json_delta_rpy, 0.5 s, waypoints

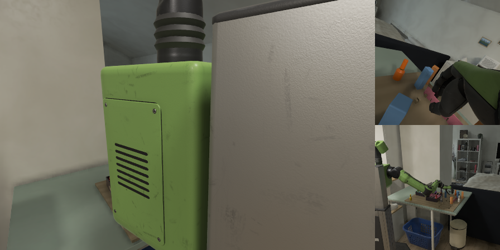R 456 -651 911, 15 -34 -93, 22 -90 37, 23, tips 15 28 125, 24 66 125, 6 66 125, -10 40 66. Base. Camera -127 218 1310, 59 -78 -22, -80 -60 0

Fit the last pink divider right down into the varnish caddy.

{"arm": {"position": {"x": -6.3, "y": -62.3, "z": -5.2}, "rotation": {"roll": 13.8, "pitch": 4.1, "yaw": -23.9}, "thumb": {"thumb_x": 0.1, "thumb_y": -0.2, "thumb_z": 0.0}, "index": {"index_x": 0.0, "index_y": 0.1, "index_z": 0.0}, "middle": {"middle_x": 0.0, "middle_y": -0.4, "middle_z": 0.0}, "ring": {"ring_x": 0.0, "ring_y": 0.3, "ring_z": -0.5}}}
